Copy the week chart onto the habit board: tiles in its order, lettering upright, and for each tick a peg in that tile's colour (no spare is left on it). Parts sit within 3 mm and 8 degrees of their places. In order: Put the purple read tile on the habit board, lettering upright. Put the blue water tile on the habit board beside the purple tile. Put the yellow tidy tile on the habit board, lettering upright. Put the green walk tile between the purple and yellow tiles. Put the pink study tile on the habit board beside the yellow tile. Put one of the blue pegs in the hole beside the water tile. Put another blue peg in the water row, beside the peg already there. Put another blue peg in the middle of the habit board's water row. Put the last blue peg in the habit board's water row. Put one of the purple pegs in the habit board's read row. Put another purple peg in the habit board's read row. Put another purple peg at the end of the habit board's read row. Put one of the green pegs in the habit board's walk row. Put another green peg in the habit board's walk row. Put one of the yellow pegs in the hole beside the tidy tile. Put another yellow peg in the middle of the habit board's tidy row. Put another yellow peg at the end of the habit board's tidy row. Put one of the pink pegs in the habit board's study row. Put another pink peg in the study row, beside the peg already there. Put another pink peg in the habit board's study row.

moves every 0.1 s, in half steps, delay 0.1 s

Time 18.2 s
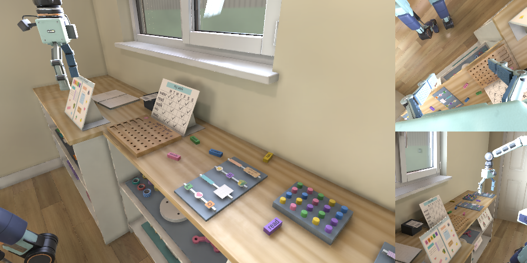C529 R399549423500600499474500596138e342444367

hold
B503499501
B510495502
B520491504
B529487506
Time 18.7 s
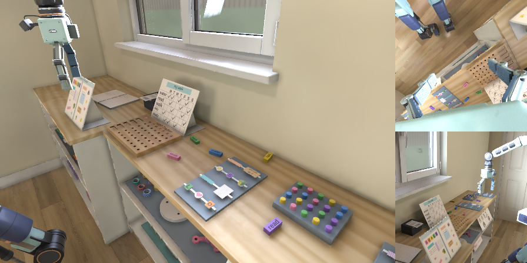C529 R403549423500600499473501596138e346443367

B538483507
B546479509
B552476510
B556475511
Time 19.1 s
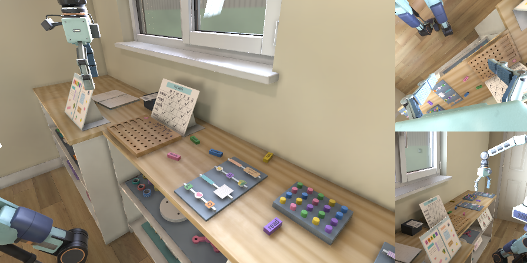C529 R422549422500600499470501595138e367443364

B558474512
B559473513
B560473512
B557474511
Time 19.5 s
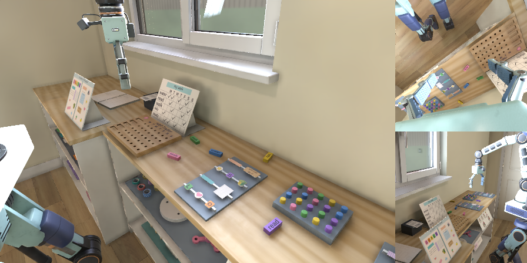C529 R448549421500600499467500594138e395444362

B553476511
B547479510
B541482508
B534485507
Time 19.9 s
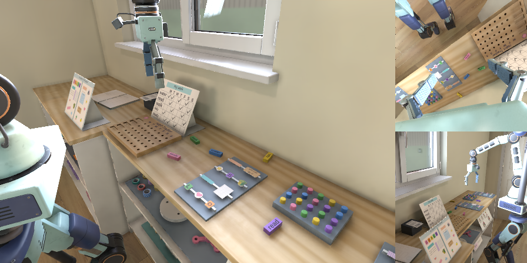C529 R469549422499600499464500593138e418444361

B525489505
B515493503
hold
hold
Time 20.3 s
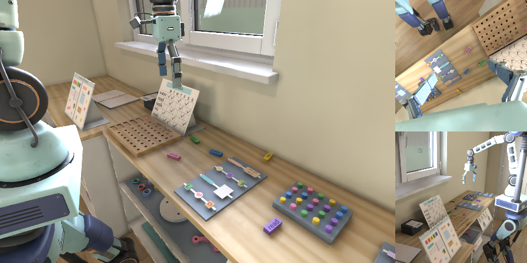C529 R477549422499600499463500593138e426444361

hold
hold
hold
hold
R508508491500494500460
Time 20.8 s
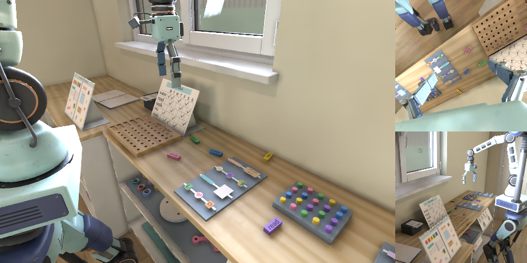C529 R476549422500600499463500593138e425444361

R520516478500486500460
R535528465500476500460
R544536454500468500460
R551540448500464500460
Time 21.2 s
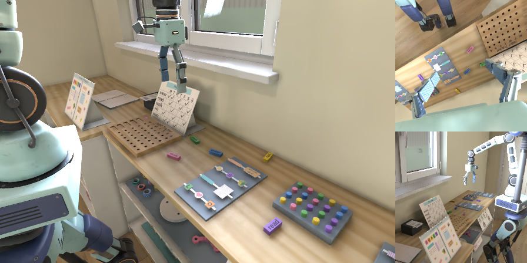C529 R482554417499600499450500587115e428444361

R551540448500464500461
R551540448501464498500
R549538447501466498500
R549540447499464497500
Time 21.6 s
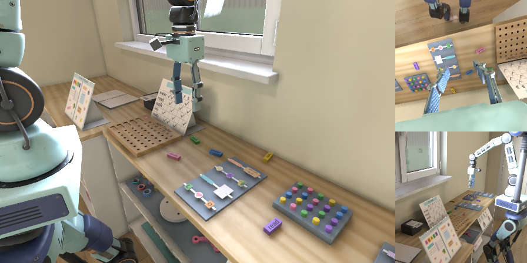C529 R493562405499600500428499570069e434445361

R550540450499464497500
R550540450498464499500
R551538448500464500500
R551540448501464498500
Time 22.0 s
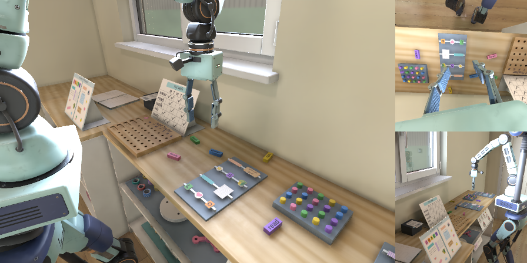C529 R503571394499600500412499548069e443448362

R549540447499464497500
R549540447499464497500
R551540448500464500500
R551540448500464500500
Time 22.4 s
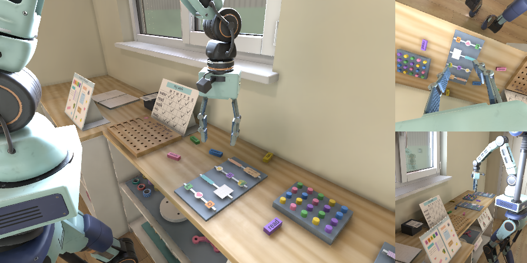C529 R515580382499600500402500522069e454453360

R548540449499464497500
R548538449499464497500
R549538447501466498500
R549540447501466498500
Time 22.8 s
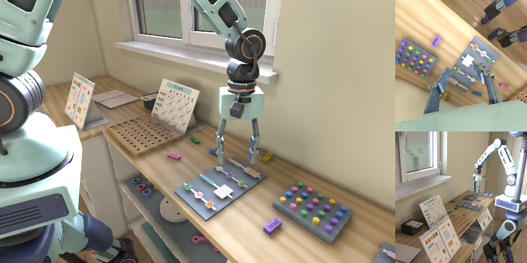C529 R525589370499600500400499494069e465459355

R551540448499464497500
R550540450499464497500
R551540448501464498500
R551540448501464498500
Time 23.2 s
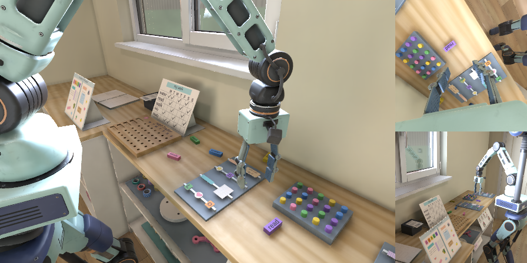C529 R536598359500600500406500467069e476468347

R548540449500466500500
R539538460500470500500
R528534471499474497500
R513526486499484497500
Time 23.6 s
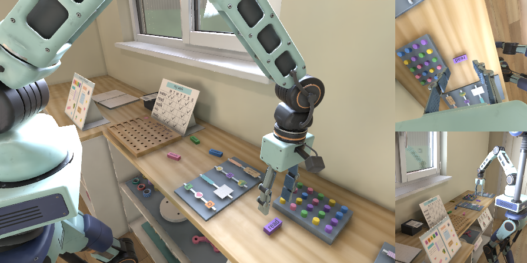C529 R546607349499600500417499445069e484477340

R503518497501494498500
R500510500
hold
hold
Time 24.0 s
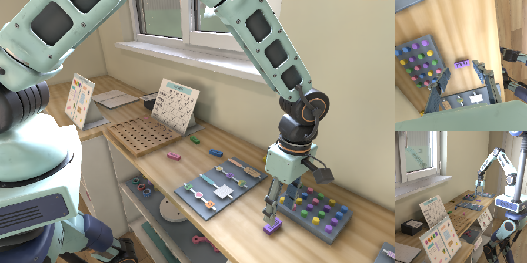C529 R547610348500600500420500440069e485478340

hold
hold
R496516505
R492534509498502499500
R492542509
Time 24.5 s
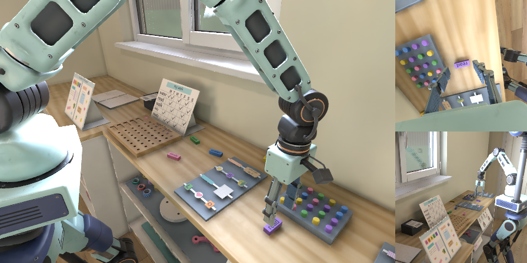C529 R546613348500600500420500441069e486480341

R495538507500502500500
R499530502e511516509
R500522500
R502518501
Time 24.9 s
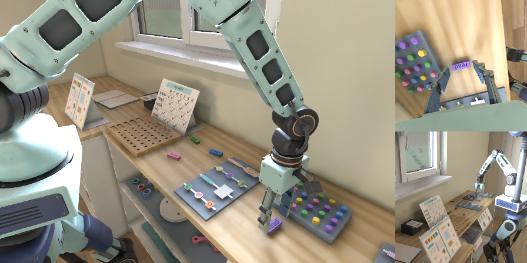C529 R545620349500600500419500442069e489484342

R500516500
R499510502
hold
R500500500
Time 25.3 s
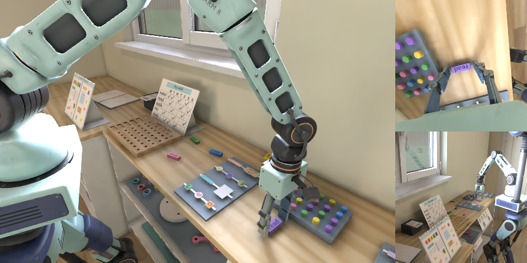C529 R545623350500600500419500442069e490485343

R500500500500500500475
hold
R500500500
hold
